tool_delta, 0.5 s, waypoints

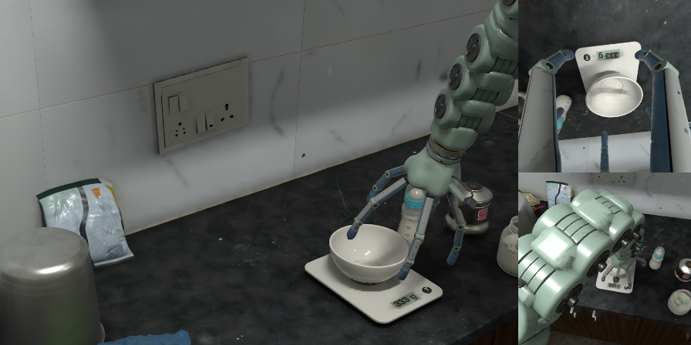R 285 758 1243, -20 95 23, -90 -27 35, 181, tips 0 -97 191, 91 -30 191, 57 78 191, -56 78 192, -91 -30 192. Camera 884, 2 46 89, 100 -4 0

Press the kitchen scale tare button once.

R497440501505514505501t500500500i501500500m500500500r500500500l500500500
